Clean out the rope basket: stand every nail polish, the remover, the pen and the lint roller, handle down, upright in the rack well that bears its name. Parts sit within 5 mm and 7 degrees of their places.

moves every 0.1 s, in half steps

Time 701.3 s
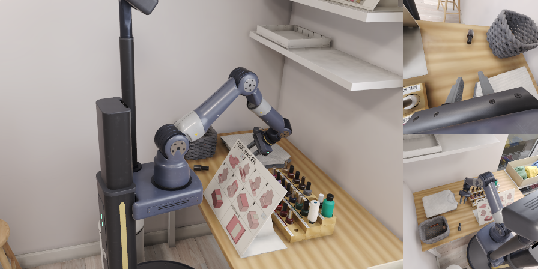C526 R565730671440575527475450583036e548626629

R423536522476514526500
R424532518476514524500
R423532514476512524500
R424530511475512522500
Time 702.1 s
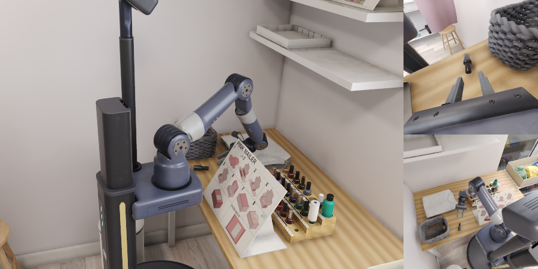C526 R530745678419557514507486599036e545637645

R446516499477508513500
R462510496484506509500
R478506496491502505500
hold
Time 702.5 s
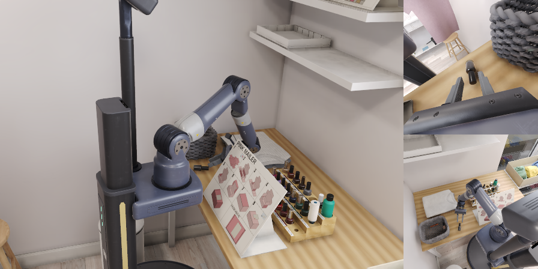C526 R521748678416553510511500599036e544640649

hold
R499498498
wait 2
R499498496
hold
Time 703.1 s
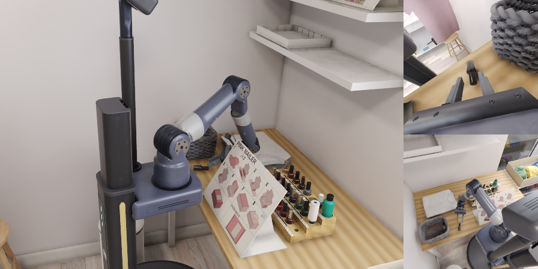C526 R521748677416553509511500599036e544640649

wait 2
R498500499
R498502499500502500503
R496506499
R493508498500500500495
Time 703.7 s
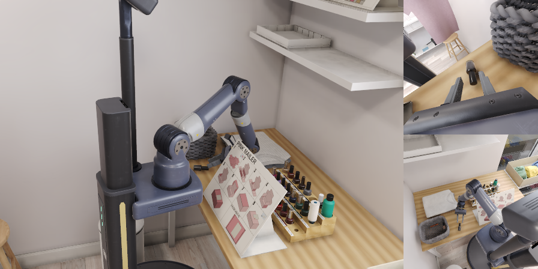C526 R520749678416553510512500599039e544640649

R493508498
R493508498
R494508500501500498500
R494508500
